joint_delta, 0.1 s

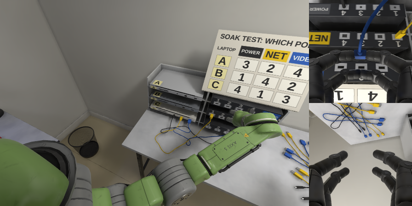R joints 47 4 60 88 71 -135 -52, 499 -519 1110, 70 -26 -66, 34 94 0, 45, tips 18 -30 146, 18 31 146, -18 31 146, -18 -31 147. L joints -41 20 63 31 -7 -87 -26, 672 -149 1023, 78 0 -62, 0 100 1, 14, tips 19 14 130, 18 -16 130, -18 -5 130, -18 6 129. Torso joints 646. Base. Head 25 41. Camera 111 33 1500, 68 32 -66, 42 -91 0

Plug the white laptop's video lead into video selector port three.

R501499501500501499500499t500500500i500500500m500500500r500500500 L504501495500499509498486t500487492i500520489m500518487r500482488 B500500500
